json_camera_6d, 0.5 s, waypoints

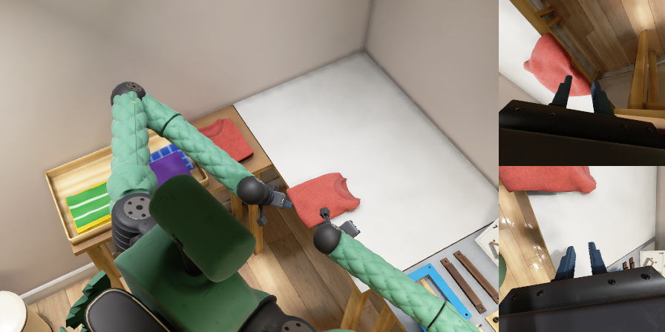R 316 224 1675, 44 9 89, 70 -66 -28, 24. L 116 129 1805, 52 25 82, -81 -16 57, 35. Base. Camera 1620, -4 -57 -82
{"right": {"position": [0.316, 0.224, 1.675], "rotation": [-0.560, -0.750, 0.352, 0.700, -0.656, -0.283], "gripper": 0.024}, "left": {"position": [0.116, 0.129, 1.805], "rotation": [-0.270, 0.956, -0.117, -0.809, -0.160, 0.566], "gripper": 0.035}, "base": [0.000, 0.000, 0.000]}

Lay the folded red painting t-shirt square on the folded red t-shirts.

{"right": {"position": [0.316, 0.225, 1.675], "rotation": [-0.560, -0.750, 0.352, 0.700, -0.656, -0.283], "gripper": 0.024}, "left": {"position": [0.107, 0.117, 1.805], "rotation": [-0.649, 0.729, 0.216, -0.537, -0.641, 0.549], "gripper": 0.038}, "base": [0.000, 0.000, 0.000]}
